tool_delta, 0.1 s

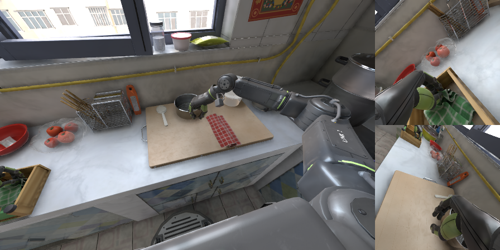R 52 448 461, 0 100 0, -97 0 25, 16, tips 15 31 124, 24 63 125, 6 62 125, -10 40 67, -21 39 60. L -725 551 180, -3 99 14, 19 14 -97, 0, tips 19 -46 122, 26 -57 126, 6 -50 123, -10 -43 56, -22 -41 51. Base. Head -15 48. Camera 606, 0 74 67, 100 0 0

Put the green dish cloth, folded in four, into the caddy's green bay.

R500500500500500500501t500500500i500500500m501500500r500500500l500500499 L499502507500500500500t501474485i494518492m498511494r500501500l500500500 B500500500 E499500
